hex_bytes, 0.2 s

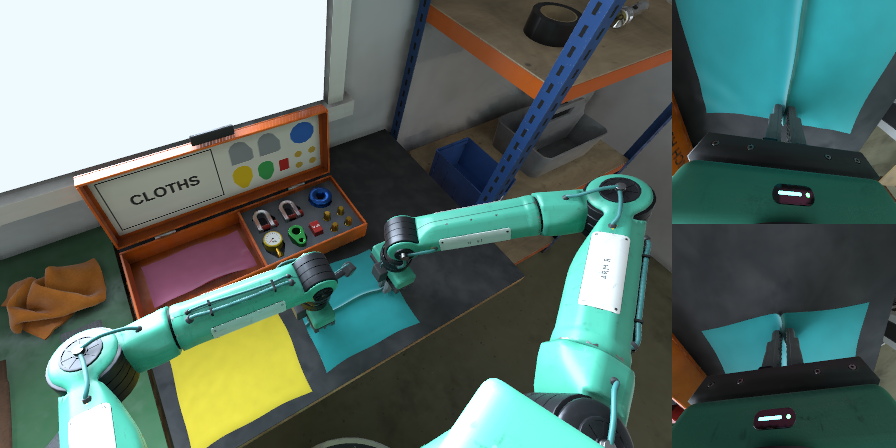R 173 829 433, 0 100 0, 47 0 -88, 8. L -2 828 339, 0 100 0, 47 0 -88, 8. Base. Camera 842, 5 80 60, 100 -6 0

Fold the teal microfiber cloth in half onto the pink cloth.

800800800800800800EB6800800800800800800EBC800800800
